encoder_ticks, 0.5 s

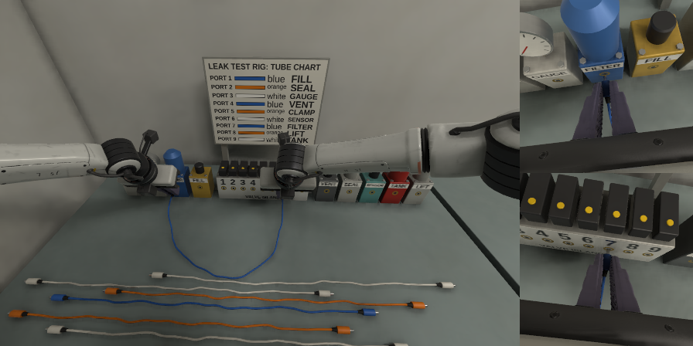R joints 97 14 -118 80 -114 56 -98, 644 -70 58, 55 -2 -84, -4 -100 0, 11. L joints 100 42 -122 86 -109 43 -125, 655 266 60, 54 -2 -84, -4 -100 0, 11. Torso joints 388. Base. Head 0 38. Camera 156 0 519, 79 0 -62, 0 -100 0
3156,2204,709,2953,756,2685,933,11,3189,2520,662,3026,806,2535,630,11,388,0,0,2048,2047,2481

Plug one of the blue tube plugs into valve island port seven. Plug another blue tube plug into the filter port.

3146,2191,714,2909,772,2677,900,0,3187,2517,663,3022,808,2534,628,0,388,0,0,2048,2048,2481
